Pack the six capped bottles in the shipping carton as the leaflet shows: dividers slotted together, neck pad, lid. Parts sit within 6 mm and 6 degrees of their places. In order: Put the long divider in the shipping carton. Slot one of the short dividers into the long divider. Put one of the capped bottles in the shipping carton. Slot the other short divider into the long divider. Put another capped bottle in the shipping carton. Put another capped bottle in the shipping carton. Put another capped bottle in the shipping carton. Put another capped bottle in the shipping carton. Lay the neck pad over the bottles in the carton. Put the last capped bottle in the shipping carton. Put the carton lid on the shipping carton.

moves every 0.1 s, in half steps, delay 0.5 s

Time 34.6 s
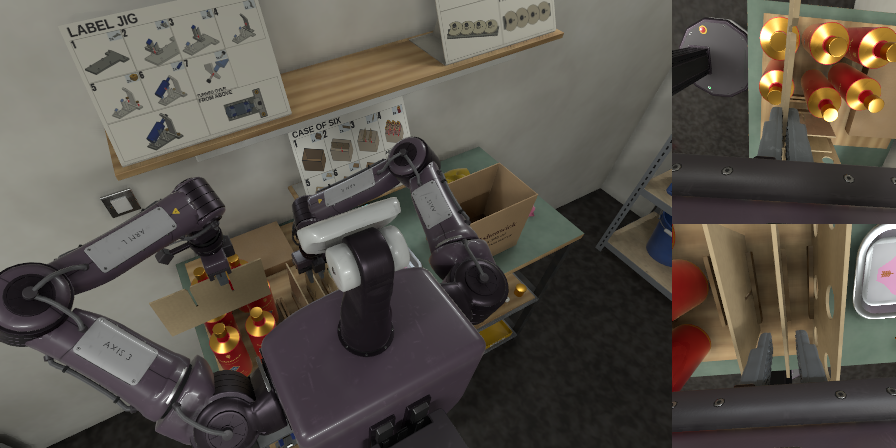C548 R475761426500600500589500545022e536649420 L427701385500600500455500589003e397616318

R501516498
R502510501
R503506499
R503504499
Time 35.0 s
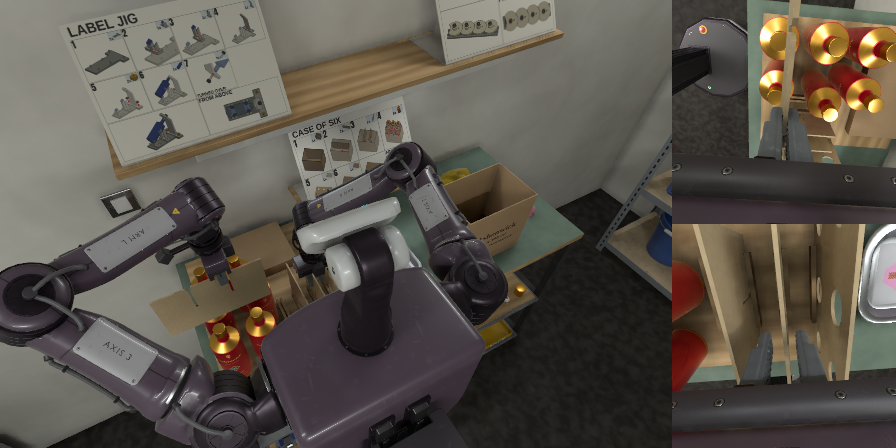C548 R475766426500600500589500545022e535652420 L427701385500600500455500589003e397616318

hold
hold
hold
R502498496499500502478
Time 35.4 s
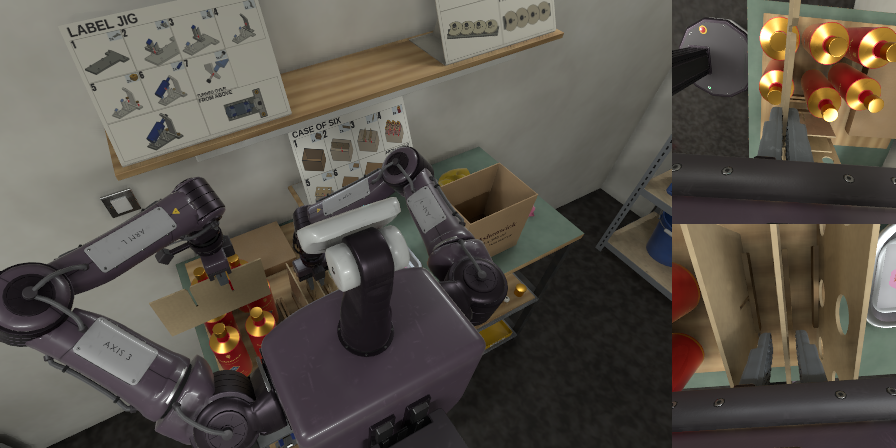C548 R475770427500600500589500545022e534655420 L427701385500600500455500589003e397616318

hold
R503498499
hold
hold
hold
